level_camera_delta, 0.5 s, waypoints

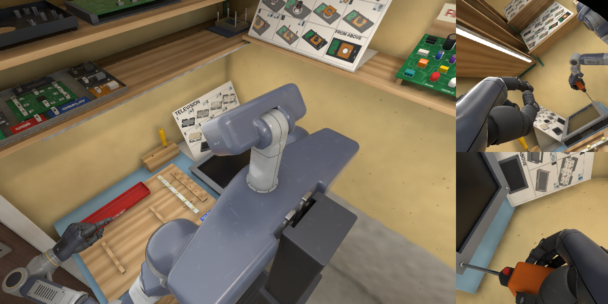R 215 822 923, 59 72 36, -54 3 84, 36, tips 15 21 124, 21 71 125, 4 71 125, -12 71 121, -27 71 109. L -423 783 387, 57 54 62, -37 84 -40, 0, tips 33 -78 95, 28 -109 122, 5 -40 64, -10 -37 59, -22 -38 55. Base. Camera 1828, 0 72 69, 100 1 0

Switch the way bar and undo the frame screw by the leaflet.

R500506499500500500485t500538486i499479493m501489497r501493498l501498500 L500500500500500500500t500501501m500500501r500500501l500500501 B500500500
